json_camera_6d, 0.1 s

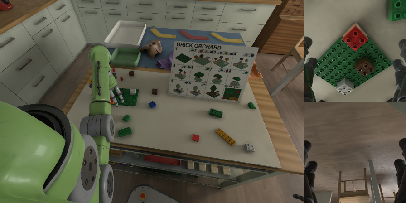R 593 451 524, 20 64 74, 28 -76 59, 126, tips 18 -74 147, 18 74 147, -18 74 147, -18 -74 147. L -223 -36 779, 0 62 79, -64 -60 47, 126, tips 18 73 147, 18 -73 147, -18 -72 147, -18 73 147. Base. Head 24 52. Camera 1515, 0 -61 -79
{"right": {"position": [0.593, 0.451, 0.524], "rotation": [-0.938, -0.091, 0.335, 0.283, -0.759, 0.586], "gripper": 0.126, "thumb": [0.018, -0.074, 0.147], "index": [0.018, 0.074, 0.147], "middle": [-0.018, 0.074, 0.147], "ring": [-0.018, -0.074, 0.147]}, "left": {"position": [-0.223, -0.036, 0.779], "rotation": [-0.766, 0.505, -0.398, -0.643, -0.605, 0.469], "gripper": 0.126, "thumb": [0.018, 0.073, 0.147], "index": [0.018, -0.073, 0.147], "middle": [-0.018, -0.072, 0.147], "ring": [-0.018, 0.073, 0.147]}, "base": [0.000, 0.000, 0.000], "head": [0.411, 0.909]}

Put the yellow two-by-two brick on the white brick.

{"right": {"position": [0.593, 0.451, 0.524], "rotation": [-0.938, -0.091, 0.335, 0.283, -0.759, 0.587], "gripper": 0.126, "thumb": [0.018, -0.074, 0.147], "index": [0.018, 0.074, 0.147], "middle": [-0.018, 0.074, 0.147], "ring": [-0.018, -0.074, 0.147]}, "left": {"position": [-0.223, -0.036, 0.779], "rotation": [-0.766, 0.505, -0.398, -0.643, -0.605, 0.470], "gripper": 0.126, "thumb": [0.018, 0.075, 0.147], "index": [0.018, -0.074, 0.146], "middle": [-0.018, -0.074, 0.146], "ring": [-0.018, 0.074, 0.147]}, "base": [0.000, 0.000, 0.000], "head": [0.413, 0.909]}
